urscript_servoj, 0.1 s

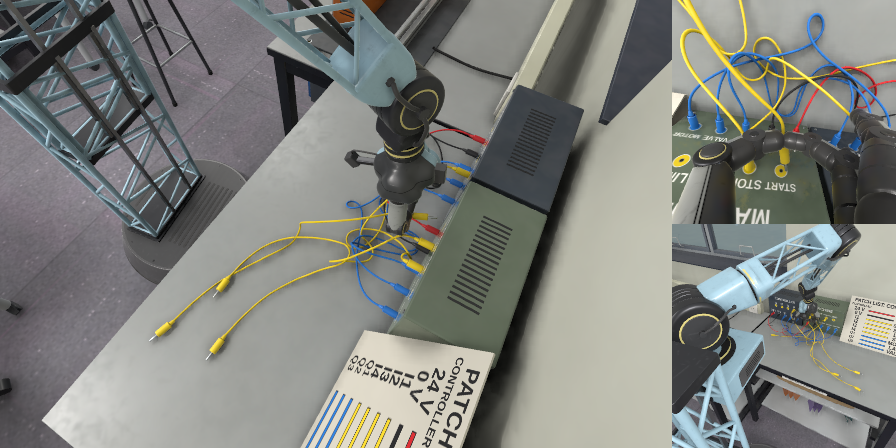R joints 35 75 40 89 -81 33 -40, 829 -101 121, 24 0 -97, 3 100 0, 0, tips 0 -11 159, 30 95 176, 0 7 162, -30 94 177. Torso joints 853. Camera 811 -469 712, -15 44 -89, 93 37 3
servoj([0.6182, 1.3005, 0.7047, 1.5575, -1.4221, 0.5747, -0.7017])
rq_move(255)
set_thumb([0.000, -0.011, 0.159])
set_index([0.030, 0.095, 0.176])
set_middle([0.000, 0.007, 0.162])
set_ring([-0.030, 0.094, 0.177])
set_torso([0.853])

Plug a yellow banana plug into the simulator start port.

servoj([0.6118, 1.3102, 0.7016, 1.5406, -1.4226, 0.5720, -0.7043])
set_thumb([0.000, -0.003, 0.154])
set_index([0.030, 0.093, 0.177])
set_middle([0.000, -0.006, 0.153])
set_ring([-0.030, 0.092, 0.177])
